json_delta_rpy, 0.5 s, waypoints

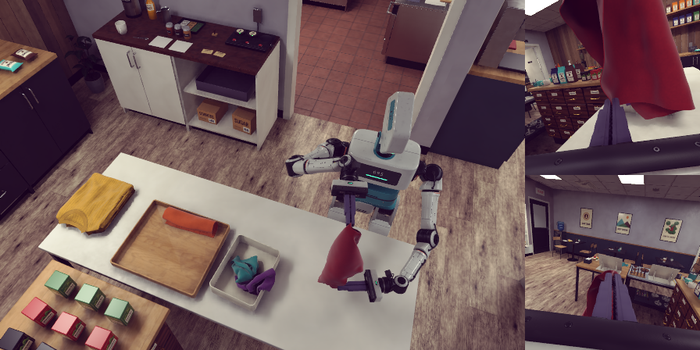R 637 -76 617, 96 25 -9, 25 -97 0, 4. L 687 -33 198, 37 -93 -3, -93 -37 -3, 2. Base. Camera 1395 -118 1721, -60 -23 -77, -35 94 -1

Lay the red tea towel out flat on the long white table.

{"right": {"position": {"x": -0.5, "y": -48.3, "z": -47.0}, "rotation": {"roll": -0.7, "pitch": 2.7, "yaw": 9.7}, "grip": 0.05}, "left": {"position": {"x": -15.2, "y": 81.7, "z": 66.7}, "rotation": {"roll": 29.5, "pitch": -17.2, "yaw": 4.9}, "grip": 0.00}, "base": {"forward": -0.1, "left": 0.0, "turn_left": 0.0}}
